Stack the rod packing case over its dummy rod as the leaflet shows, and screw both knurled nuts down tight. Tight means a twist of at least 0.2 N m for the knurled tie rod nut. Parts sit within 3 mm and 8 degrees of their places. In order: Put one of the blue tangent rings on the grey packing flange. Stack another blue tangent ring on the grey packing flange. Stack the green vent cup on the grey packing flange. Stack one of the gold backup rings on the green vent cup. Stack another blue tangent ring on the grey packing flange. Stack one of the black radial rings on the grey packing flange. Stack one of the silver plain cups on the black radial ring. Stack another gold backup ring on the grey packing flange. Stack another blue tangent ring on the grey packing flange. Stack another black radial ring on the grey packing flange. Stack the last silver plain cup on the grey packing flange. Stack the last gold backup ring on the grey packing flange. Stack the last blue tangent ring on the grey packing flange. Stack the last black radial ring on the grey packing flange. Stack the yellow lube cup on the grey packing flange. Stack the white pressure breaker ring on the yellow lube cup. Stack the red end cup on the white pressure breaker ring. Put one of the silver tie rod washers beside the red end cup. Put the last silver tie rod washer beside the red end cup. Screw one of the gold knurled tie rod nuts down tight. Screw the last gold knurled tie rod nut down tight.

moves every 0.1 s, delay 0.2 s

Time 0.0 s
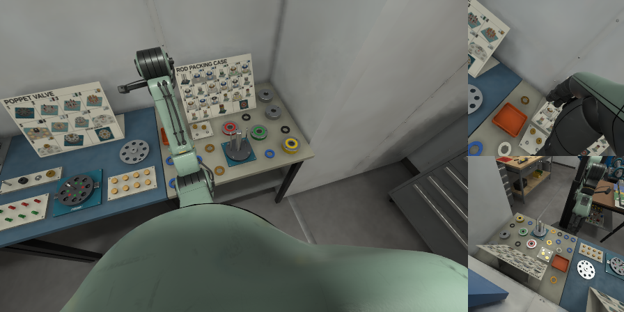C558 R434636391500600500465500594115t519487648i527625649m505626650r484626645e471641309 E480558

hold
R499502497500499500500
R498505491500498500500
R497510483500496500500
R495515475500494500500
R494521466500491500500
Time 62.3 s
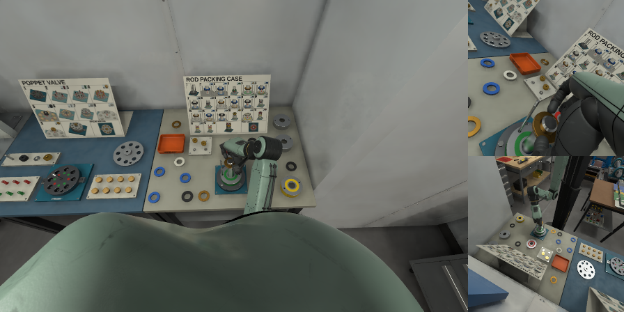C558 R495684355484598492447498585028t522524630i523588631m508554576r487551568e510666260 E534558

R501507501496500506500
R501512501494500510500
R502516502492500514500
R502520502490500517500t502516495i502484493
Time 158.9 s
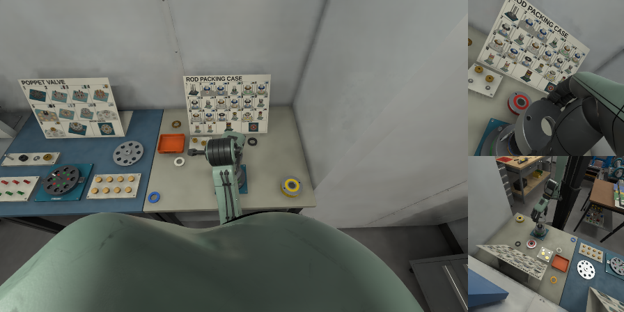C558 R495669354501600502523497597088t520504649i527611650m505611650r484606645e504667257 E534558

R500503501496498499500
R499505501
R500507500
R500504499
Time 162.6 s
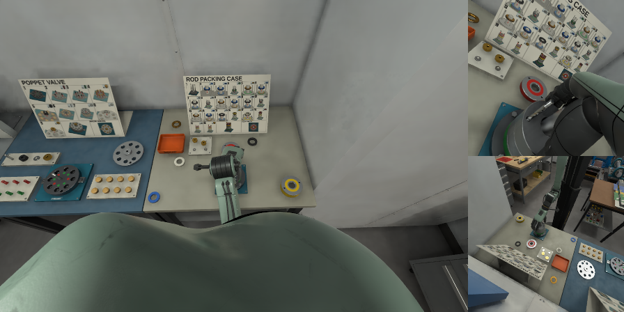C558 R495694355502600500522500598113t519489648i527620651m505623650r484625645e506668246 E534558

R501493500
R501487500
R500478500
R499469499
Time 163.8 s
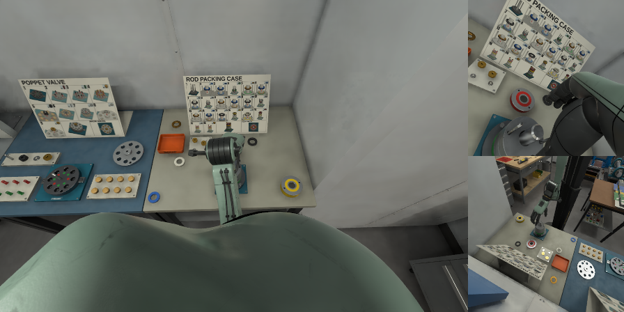C558 R495672355503600499522500598115t519489648i527623650m505623650r484625645e504667258 E534558

Rm500499500
Rt500499500i498501500m500483499r500490501
Ri495501499m501450483r500457494
Rt500499500i493502499m502436456r501433468
Rt500499500m503454448r503439440
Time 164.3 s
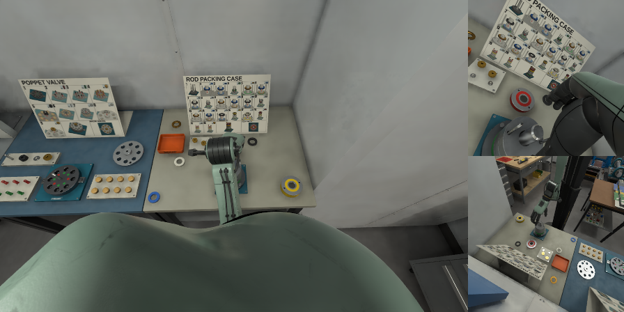C558 R495672355503600499522500598105t519488648i525623650m505601647r484608646e504667258 E534558

Rm502480464r500469447
Rr501493468
Rm500498492r501500490
Rr501500495
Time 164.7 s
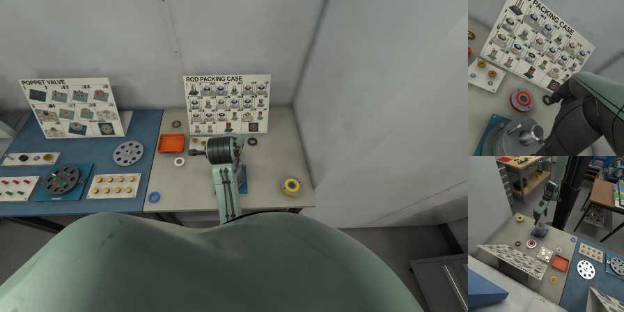C558 R495672355503600499522500598083t519487648i520625648m508554596r486548587e504667258 E534558

hold
hold
hold
hold
hold
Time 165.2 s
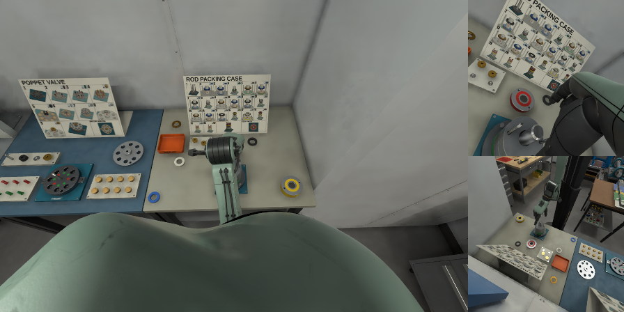C558 R495672355503600499522500598083t519487647i520625648m508553590r487548580e504667258 E534558

hold
R496498504500499500500t500505501i499494501
R490496510500498500500t500509501i499490501
R482492520500497500500t500511501i500489501
R475489528500496501500t500511500i500490500
R468486535500495501500t500511500i500490500
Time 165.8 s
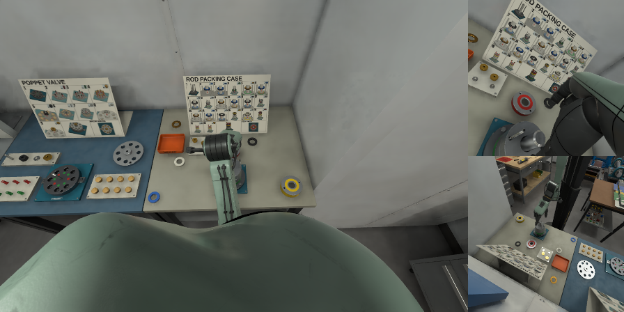C558 R492671358503600499520500598072t520494649i519617650m508553590r487548580e503666260 E534558

R463484540500494500500t500511500i500489500
R460484543500493500500t500509498i500489494
R460485544501493501500t500510492i501489489
R461484544501494501500t501510486i500495491
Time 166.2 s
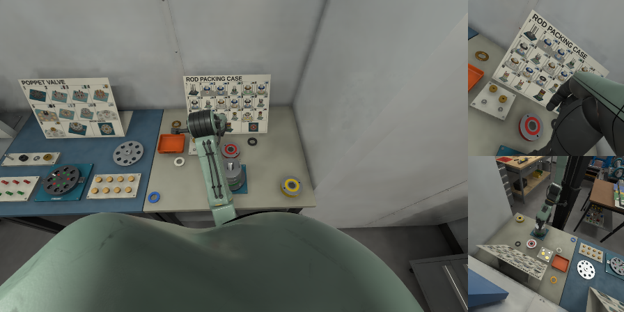C558 R475664376503600498510501599048t520509648i519601648m508553590r487548580e495659282 E534558

R462484543501494501500t500503494i501497492
R462484543501494501500t500501495
R462484543502493501500t501504493i501496494
R462482543502493502500t500502496i500500499
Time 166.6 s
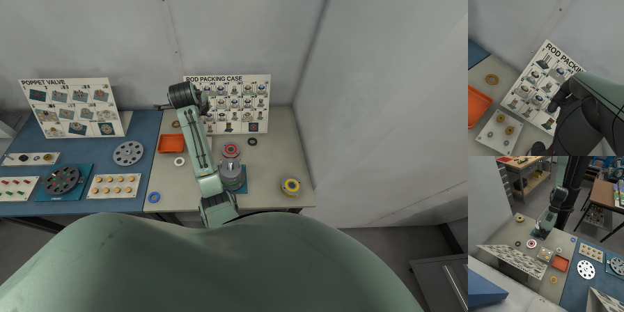C558 R457657395502600498501502600037t520517639i521593636m508553590r487548580e485648300 E534558

R461482542501494502500i500501501
R463483540501494501500
R466484539502494501500t500499501
R469486536502495501500
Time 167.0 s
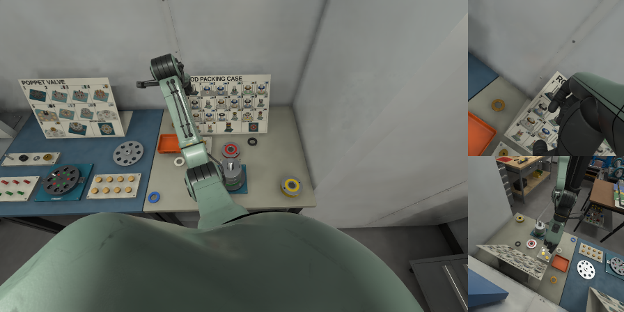C558 R440650414502600498491502600035t520519634i521593636m508553590r487548580e476632315 E534558

R473488532502496501500
R475489529502496501500
R478490525502496501500
R481491521502497501500
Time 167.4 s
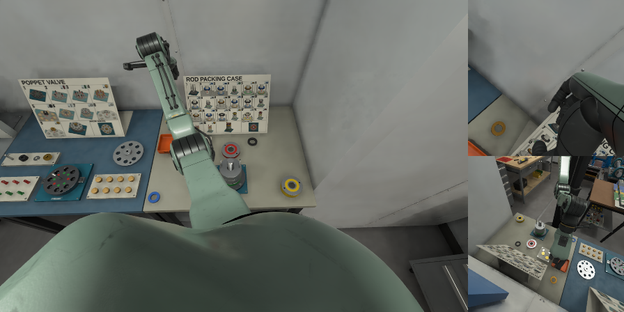C558 R427644428502600499484502599035t520519635i521593636m508553590r487548580e470613325 E534558

R483492519501497501500
R485494517501498501500
R487495514502498501500
R491497510
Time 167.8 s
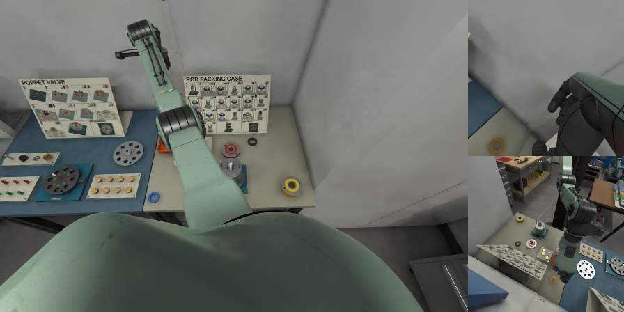C558 R419641437501600499480502598035t520519635i521593636m508553590r487548580e465596332 E534558

R496498505
R499500501500500501500
hold
hold
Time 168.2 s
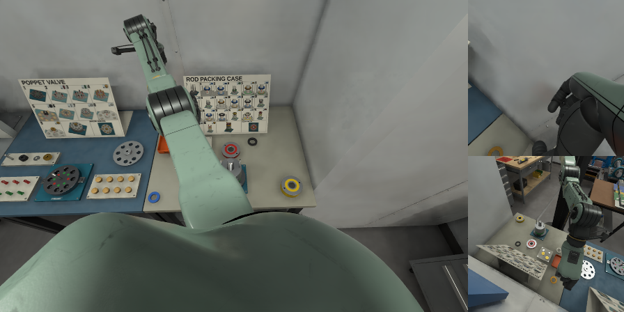C558 R417640439501600500478501598035t520519635i521593636m508553590r487548580e464588333 E534558

hold
R500504500e500505500
R500508500e500509499
R501512500e500513500
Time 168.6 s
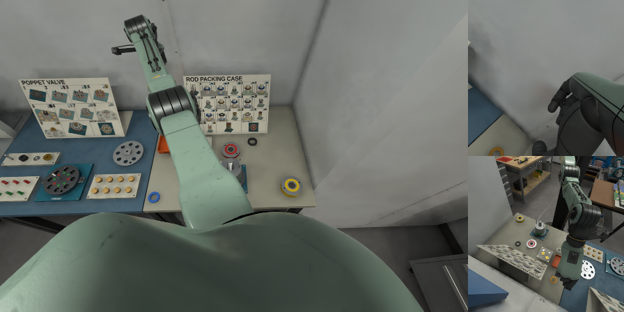C558 R417640439500600500478500598035t520519635i521593636m508553590r487548580e464588333 E534558

R501514500e500516500
R500519500e500520500
R500522500e500522500
R500525500e500524500
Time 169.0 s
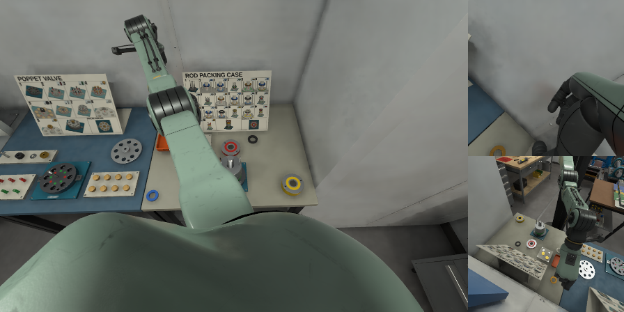C558 R417640439500600500478500598035t520519635i521593636m508553590r487548580e464588333 E534558

R500528500e500524499
R500527500e500524499
R500524500e500523500
R500521500e500523500
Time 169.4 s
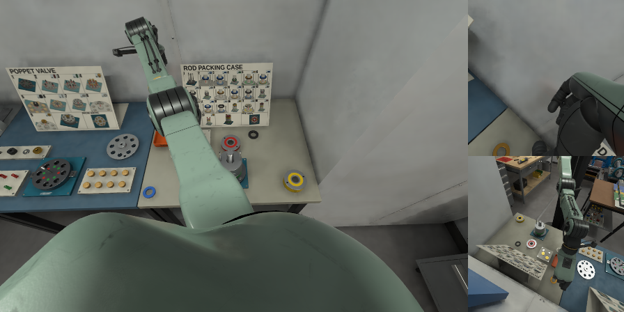C558 R417642439500600500478500598035t520519635i521593636m508553590r487548580e464589333 E534558

R500520500e500523500
R500521500e500523500
R500522500e500523500
R500522500e500523500
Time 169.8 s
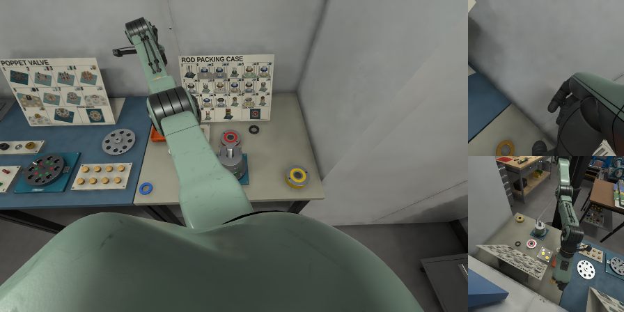C558 R417641439500600500478500598035t520519635i521593636m508553590r487548580e464588333 E534558

R500522500e500523500
R500522500e500523500
R500522500e500523500
R500522500e500523500
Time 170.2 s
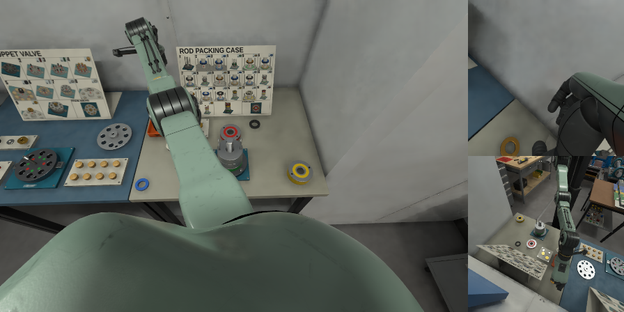C558 R417641439500600500478500598035t520519635i521593636m508553590r487548580e464589333 E534558

R500522500e500523500
R500521500e500523500
R501523500e500523500
R501522500e500523500
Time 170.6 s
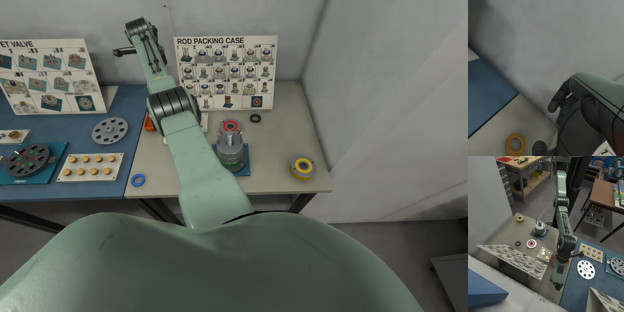C558 R417641439500600500478500598035t520519635i521593636m508553590r487548580e464589333 E534558

R500522500e500523500
R500521500e500523500
R500522500e500523500
R500522500e500523500
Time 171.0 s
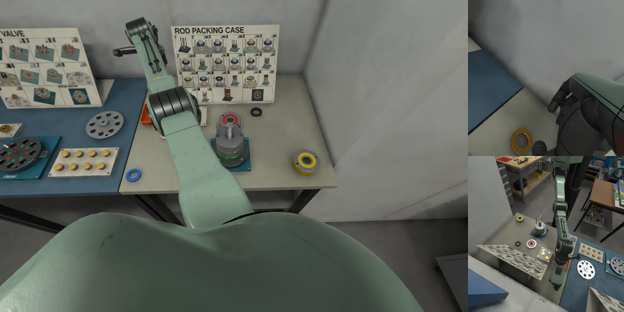C558 R417641439500600500478500598035t520519635i521593636m508553590r487548580e464587333 E534558

R500522500e500523500
R500521500e500523500
R500520500e500523500
R500516500e500521500
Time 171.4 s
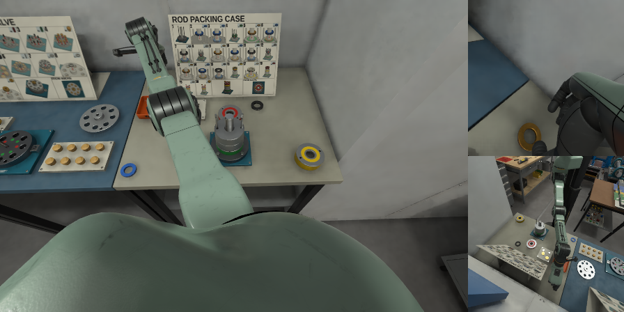C558 R417641439500600500478500598035t520519635i521593636m508553590r487548580e464589333 E534558

R500512500e500515499
R500507500
R500503499
hold
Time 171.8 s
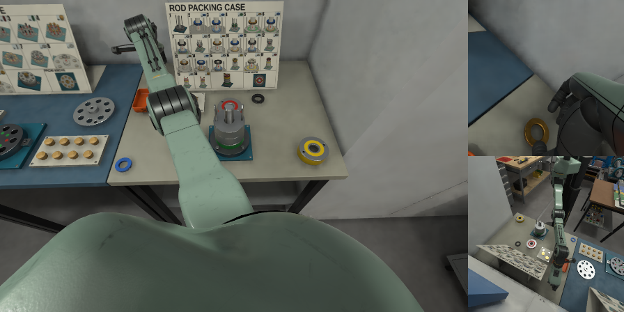C558 R417639439500600500478500598035t520519635i521593636m508553590r487548580e464588333 E534558

hold
hold
R500508501
R500514501
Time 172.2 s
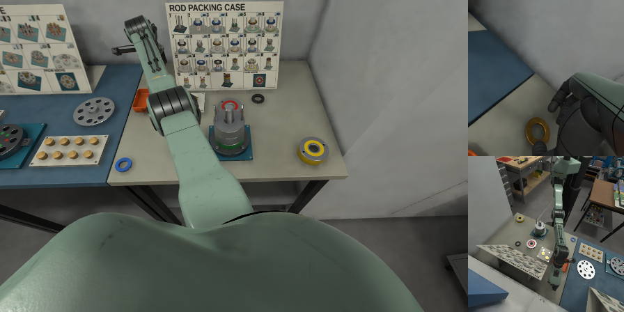C558 R417640439500600500478500598035t520519635i521593636m508553590r487548580e464588333 E534558

R500516501
R501515501
R501511500
R500507500
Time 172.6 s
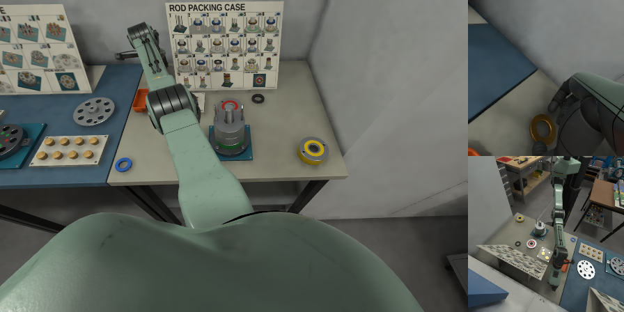C558 R417646440500600499478501598035t520519635i521593636m508553590r487548580e464587333 E534558

R500505499
hold
hold
Rt501503496i500498497
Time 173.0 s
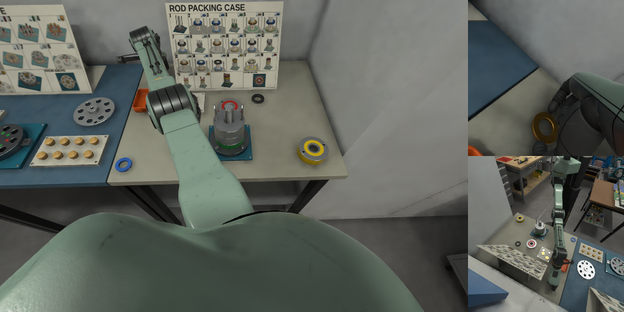C558 R417647440500600500479500598035t520519635i521593636m508553590r487548580e464588334 E534558

Rt502506494i501495495
hold
Rt501504498i501496498
Rt499500502i500499500
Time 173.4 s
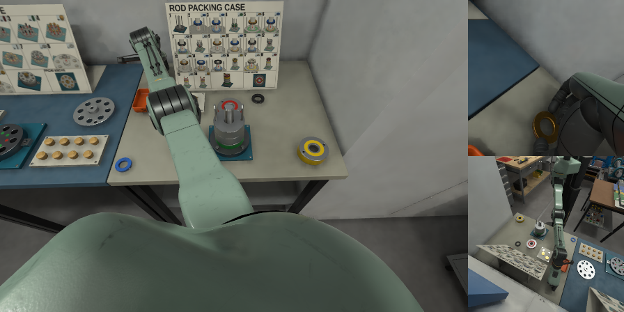C558 R417648440500600500479500598029t522523630i522590632m508553590r487548580e464588333 E534558

Rt499501502i500497499m500500498r500500498
Rm500500496r500501497
Rt500502500
Rt501503497i501497499m500500497r500500498
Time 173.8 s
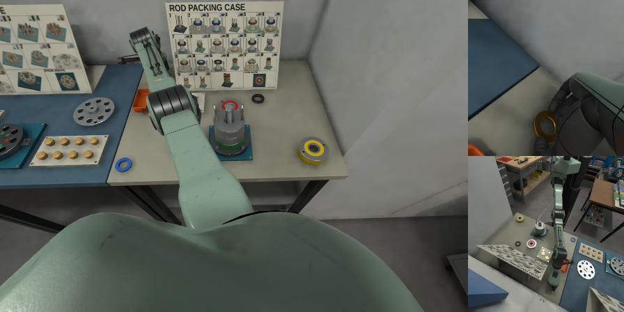C558 R417648440500600500478500598028t521524631i522589631m508553589r487548578e464588333 E534558

R500498500
R500494501
R500488501t500505499i500495499
R500483501t500505499i500494499m500500499r500501499
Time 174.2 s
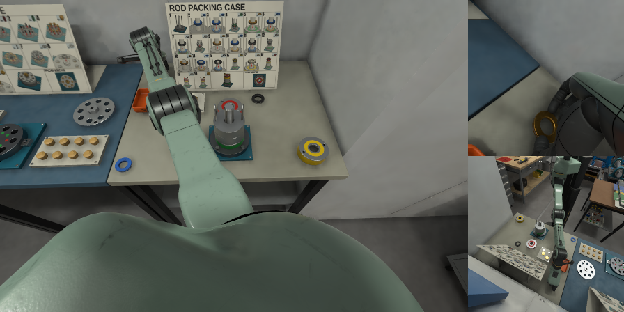C558 R417647440500600500478501598027t522524629i522589631m508553585r487549576e464587333 E534558

R500482500r500501498
R500483500t500507498i501493498m501500498
R500490500i501492498
hold
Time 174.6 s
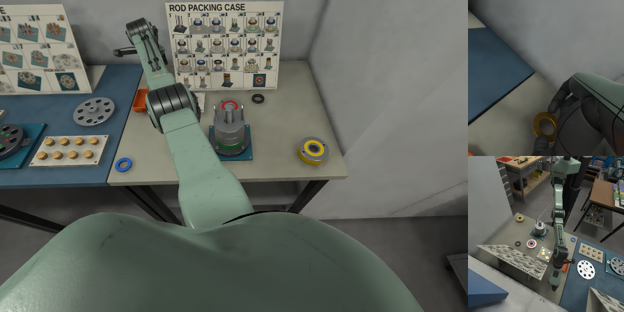C558 R417641440500600500478500598027t522524629i522588631m508553584r487550574e464587334 E534558

Rt500509497i501491497m500500498r500500498
hold
Rt501510497i502489496
R500497499
R500494499t501511497i502488496m500500498r499501499e500499499
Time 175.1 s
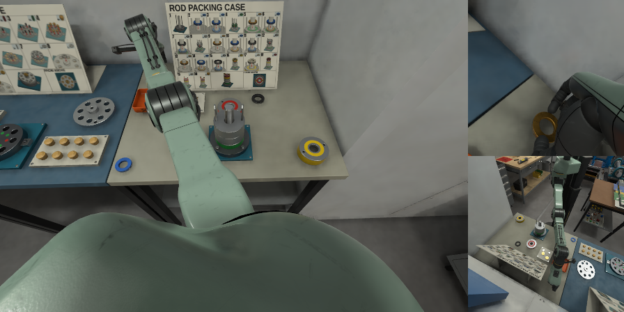C558 R417640440500600500478500598027t522524629i522588631m508553581r487550572e464586334 E534558

R500490500e501492499
R500485500t500513496i502487495r500501498e501486499
R501481500e501483499
R501478500t500514496i502486495m500501499e501482499
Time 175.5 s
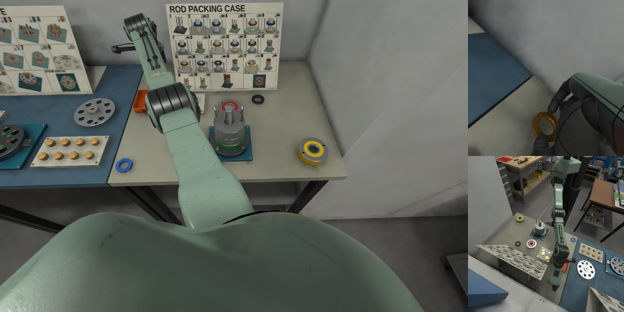C558 R417639440500600500478500598027t523524629i522588631m508553580r486550571e464586334 E534558

R500479500e500483499
R500484500t500515495i502485494m500501498r500500499e500485499
R500487499e500487499
R500484500t501516495i503484494m500500498r500501498e501485499
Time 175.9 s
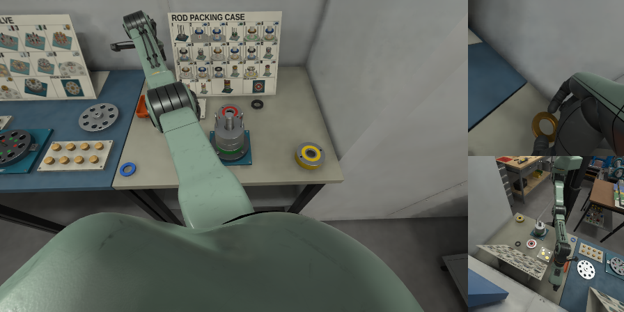C558 R417637440500600500478500598028t522524629i522588631m508554579r487551570e464586334 E534558

R500484500e501485499
R500484500e501485499
R500487499e500487499
R500486500e501485499
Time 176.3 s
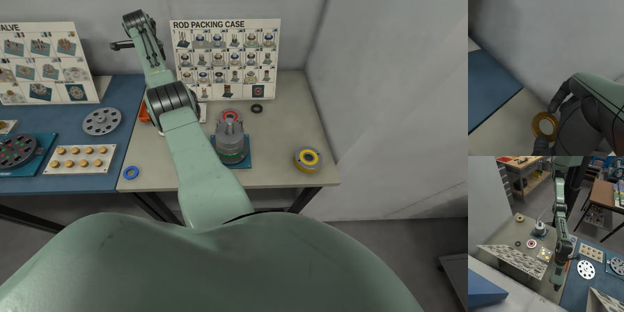C558 R417637440500600500478500598028t522524629i523588631m508554577r487552568e464586334 E534558

R500485500e501484499
R501483500e500484500
R501484499e500485499
R500481500e501482499
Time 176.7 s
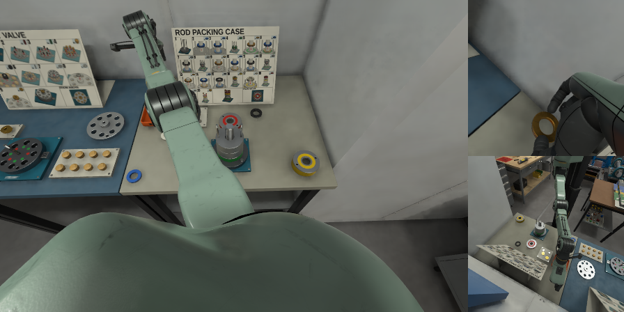C558 R417637440500600500478500598028t522524629i523588631m508554577r487552568e464586334 E534558

R500481500e500482500
R500483500e500483499
R500485500e501484499
R500484500e501485499
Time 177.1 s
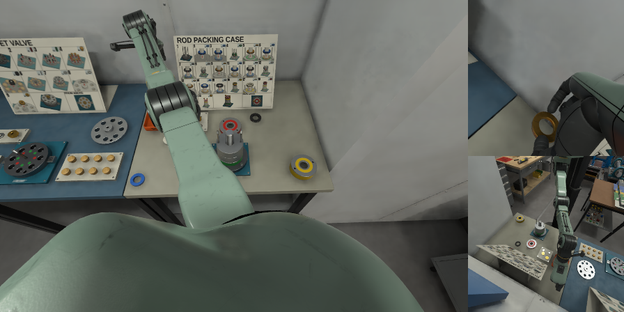C558 R417637440500600500478500598028t522524629i523588631m508554577r487552568e464586334 E534558

R500484499e500486499
R500483499e500484499
R500481500e501482499
R500482500e501482499
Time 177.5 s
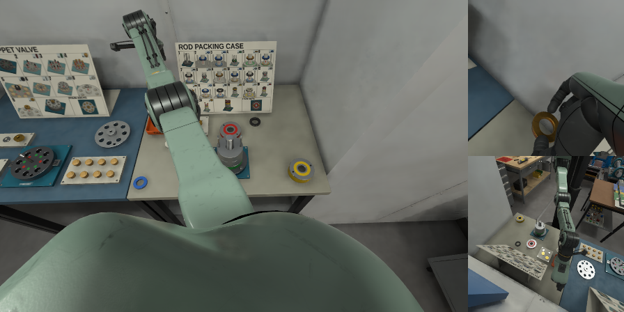C558 R417637440500600500478500598028t522524629i523588631m508554577r487552568e464585334 E534558

R501483500e501482499
R500482500e501482499
R500483500e500483499
R500483499e500484500
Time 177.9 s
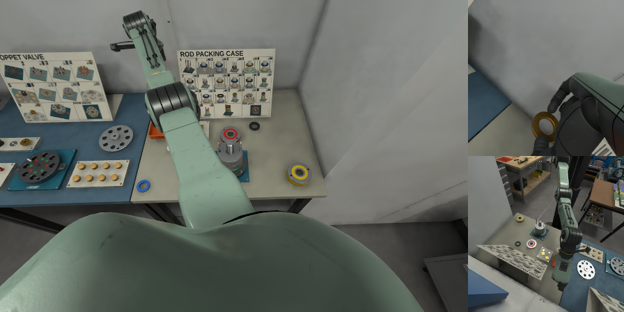C558 R417638440500600500478500598028t522524629i523588631m508554577r487552568e464585334 E534558

R500482500e501483499
R500484500e501484499
R501483500e501484499
R501483500e501484499
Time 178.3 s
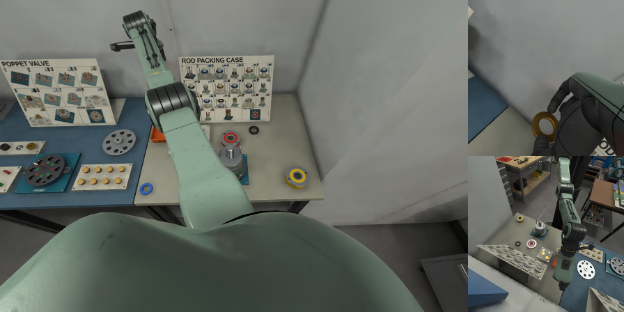C558 R417637440500600500478500598028t522524629i523588631m508554577r487552568e464586334 E534558

R500483500e501483499
R500483499e500484499
R500482499e500483499
R500480500e500480499
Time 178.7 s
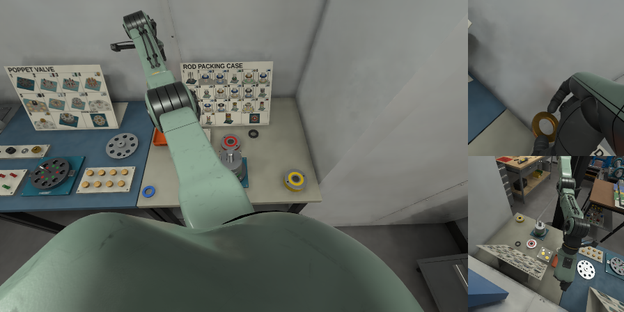C558 R417637440500600500478500598028t522524629i523588631m508554576r487552568e464586334 E534558

R500481500e500481499
R500482500e501483499
R500484500e501484499
R500487500e501485499
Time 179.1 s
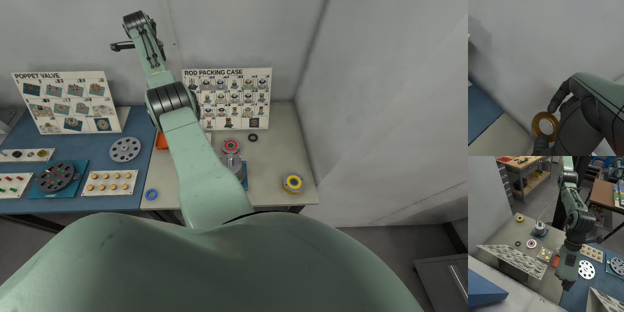C558 R417637440500600500478500598028t522524629i523588631m508554577r487552568e464585334 E534558

R500491500e501487499
R501495499e500493499
hold
R500499500
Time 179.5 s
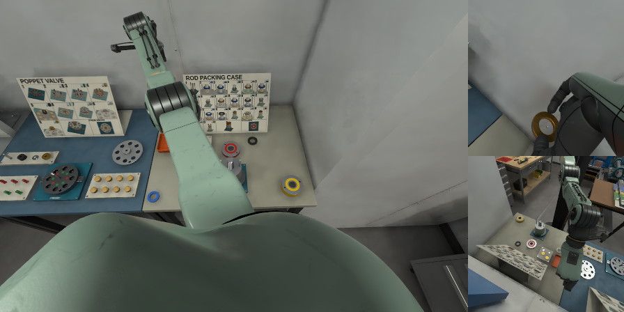C558 R417639440500600500478500598028t522524629i523588631m508554576r487552568e464586334 E534558

hold
hold
R501499499
R505501495501499500500
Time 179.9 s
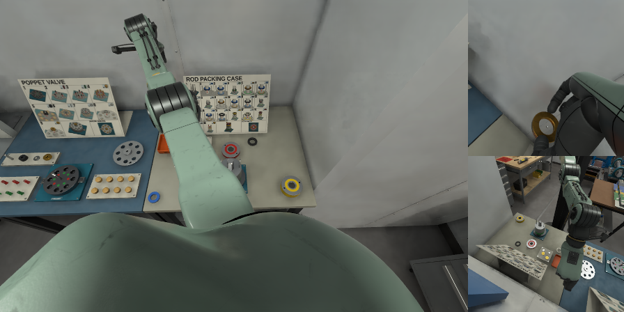C558 R417639440500600500478500598028t522524629i523588631m508554576r487552568e464586334 E534558

R509503490
R513506486500499499500
R515505484500498499500
R516506482500498499500
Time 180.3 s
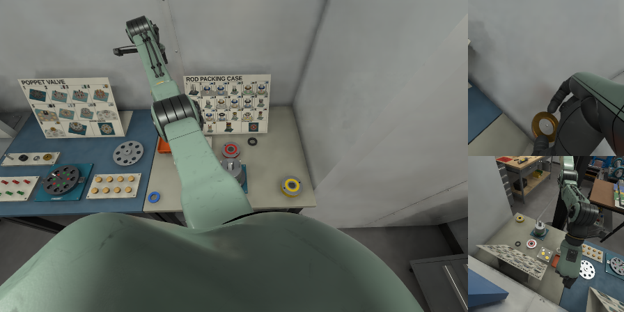C558 R419640437500600501477499597028t522524629i523588631m508554576r487552568e467600330 E534558

R518507479499498499500
R521509476499497499500
R524511473500497498500
R526512471500497498500
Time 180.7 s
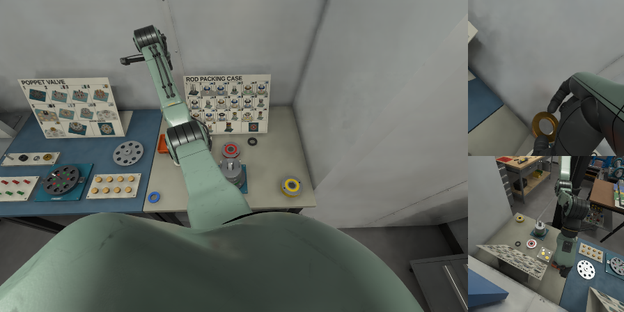C558 R426643430501600501475499597028t522524629i523588631m508554576r487552568e470612326 E534558

R529512468499496498500
R533512464499495498500
R537513461500495498500
R540515458500495497500
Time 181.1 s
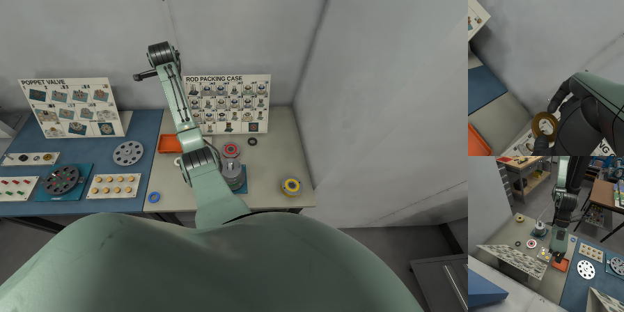C558 R439648416504600503469498595028t522524629i523588631m508554576r487552568e480634314 E534558

R541516457499495497500
R540516457499495498500
R540516457499495498500
R539516457499495497500
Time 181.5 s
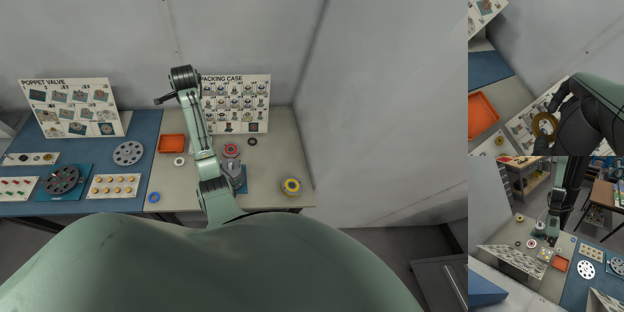C558 R456655398506600505462498592028t522524629i523588631m508554576r487552568e490649299 E534558

R539515456500495497500
R539515455500495498500
R539516456500495498500
R538517457500495497500
